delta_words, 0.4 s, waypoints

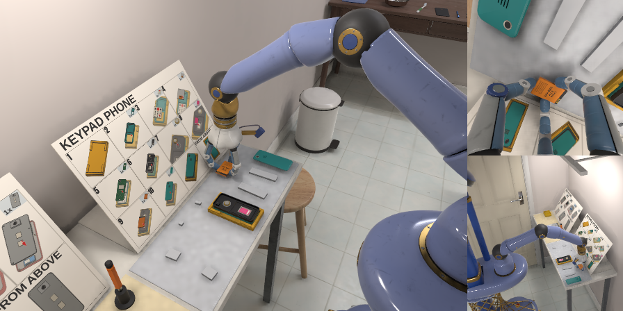R -26 646 707, 0 100 0, -47 0 -88, 37, tips 0 -25 146, 24 14 146, -23 13 146. Base. Camera 1467, -1 65 76, 100 1 0

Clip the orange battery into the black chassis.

R right 2 up 10 near 3 close 15t500503499i496497498m504498499 B500500500
